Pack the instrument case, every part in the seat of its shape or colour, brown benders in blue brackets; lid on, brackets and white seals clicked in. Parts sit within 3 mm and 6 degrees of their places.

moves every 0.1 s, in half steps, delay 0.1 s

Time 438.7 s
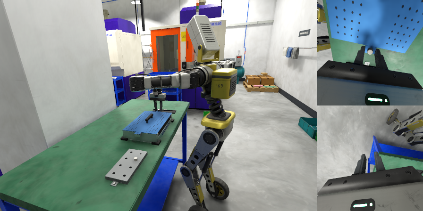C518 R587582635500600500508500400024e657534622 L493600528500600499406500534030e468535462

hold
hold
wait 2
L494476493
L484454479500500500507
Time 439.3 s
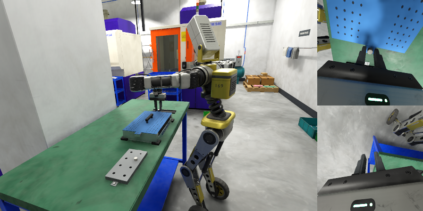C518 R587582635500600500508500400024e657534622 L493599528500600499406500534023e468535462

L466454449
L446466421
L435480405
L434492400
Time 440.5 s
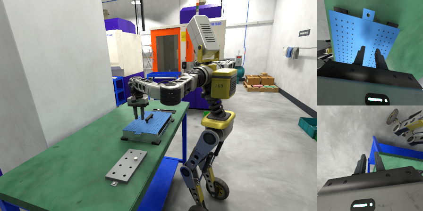C518 R587582635500600500508500400024e657535622 L465589466500600500406500534030e508539411

L501500378e582512474
L501500378e577508479
L501502378e567506486
L503502379e556504491
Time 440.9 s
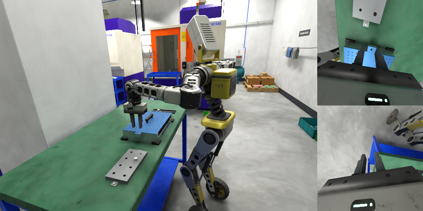C518 R587582635500600500508500400024e657534622 L465589439500600500406500534030e526541404

L501510380e542502495
L502524384e532504498
L502546400e525510500
L502564421
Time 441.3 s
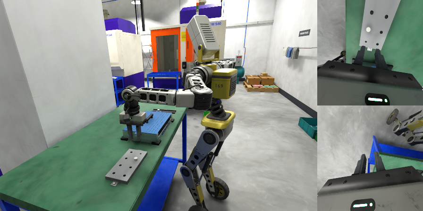C518 R587582635500600500508500400024e657534622 L466593413500600500406500534030e536542403

L500562452
L499548482
L497526497
L498510501
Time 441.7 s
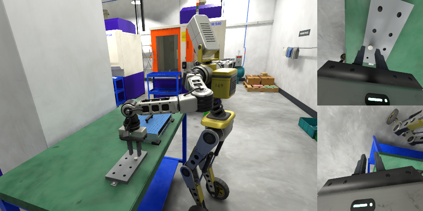C518 R587582635500600500508500400024e657534622 L466605404500600500406500534030e538544403

hold
hold
L501512502
L499524502
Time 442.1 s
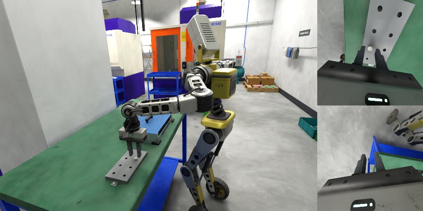C518 R587582635500600500508500400024e657534622 L466606404500600500406500534030e538544403

L498524501
L500520500
hold
hold
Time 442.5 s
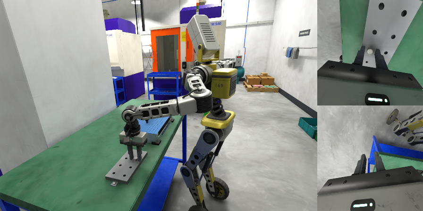C518 R587582635500600500508500400024e657534622 L466611404500600500406500534030e537545403

hold
L500500500500500500470
hold
hold
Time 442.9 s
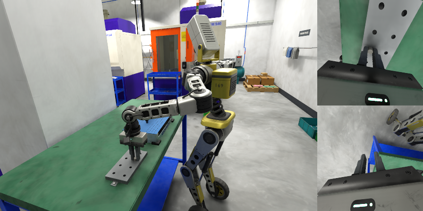C518 R587582635500600500508500400024e657534622 L466611404500600500406500534015e537545403

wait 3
L500484500
L501466502
L500444516e506492498
L499430535e498492499
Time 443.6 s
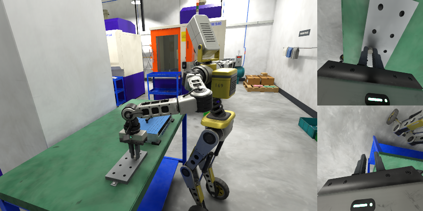C518 R587582635500600500508500400024e657534622 L466607404500600500406500534015e538544403

L497436567e494494500
L496454594
L494474611
L495492615
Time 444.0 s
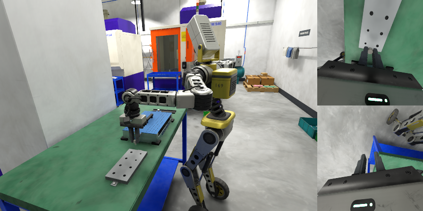C518 R587582635500600500508500400024e657534622 L465594418499600499406500534015e536543403

L497498613e452500507
L496502602e449502510
L497512573
L499518542
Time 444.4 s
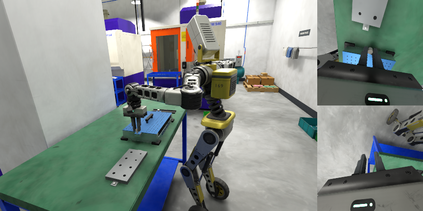C518 R587582635500600500508500400024e657534622 L465593442500600499406500534015e526542405

L500514516
hold
hold
hold
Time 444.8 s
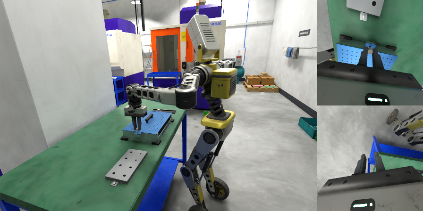C518 R587582635500600500508500400024e657534622 L464596448500600500406500534015e522541405

hold
L500504500
L498510501
L498512501
L500510500
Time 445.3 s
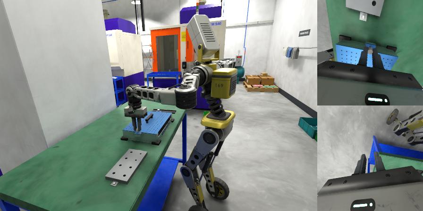C518 R587582635500600500508500400024e657534622 L464597448500600499406500534015e522541405

L498510501
L498512501
L498514501
L498516501
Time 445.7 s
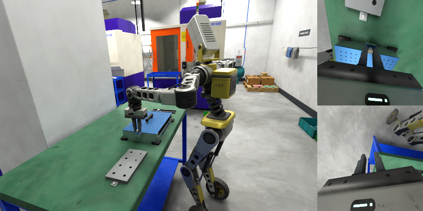C518 R587582635500600500508500400024e657534622 L464599448500600499406500534015e522541405

L498520501
L498520501
hold
L498516501
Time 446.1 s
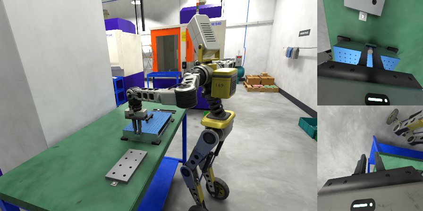C518 R587582635500600500508500400024e657534622 L464600448500600499406500534015e522541405

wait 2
L498508501
L498498501
hold
L498496501
hold
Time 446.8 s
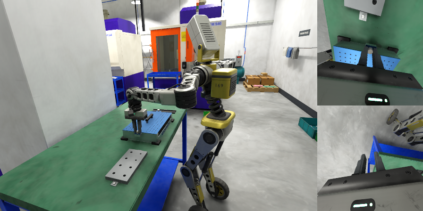C518 R587582635500600500508500400024e657534622 L464600448500600499406501534015e522541405

hold
L498496501501500502514
L498496501501500502508
L500498500
hold
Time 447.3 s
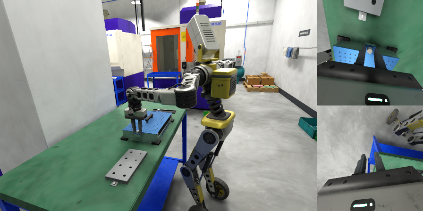C518 R587582635500600500508500400024e657534622 L464599448500600500406500534023e522541405

hold
hold
L500480500e502510499
L502456501500500500540
L514436505500500500540
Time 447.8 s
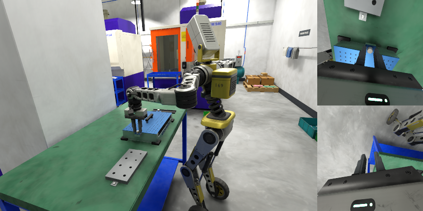C518 R587582635500600500508500400024e657534622 L464598448500600500406500534023e522541405

L525426510499500498532
L534424512e509488495
L535430514e509476495
L530444511e507472496
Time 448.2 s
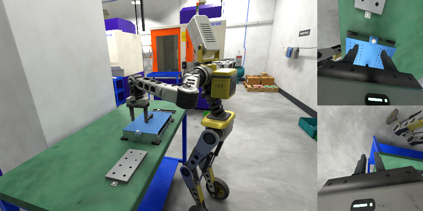C518 R587582635500600500508500400024e657535622 L469582450500600500406500534066e524540405

L519462507e503476497
L509482504e501490498
Le502494501
hold
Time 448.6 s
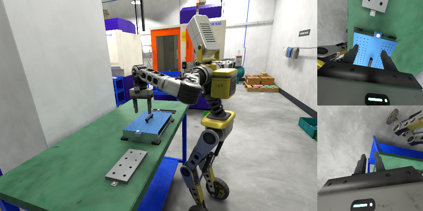C518 R587582635500600500508500400024e657534622 L473573451500600500406500534066e525536404

hold
hold
hold
hold
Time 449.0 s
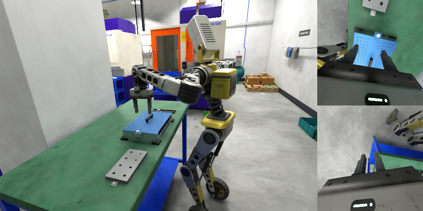C518 R587582635500600500508500400024e657534622 L474573451500600500406500534066e525536404

hold
hold
hold
hold
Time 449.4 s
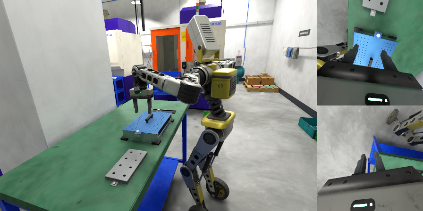C518 R587582635500600500508500400024e657534622 L474573451500600500406500534066e525536404

done
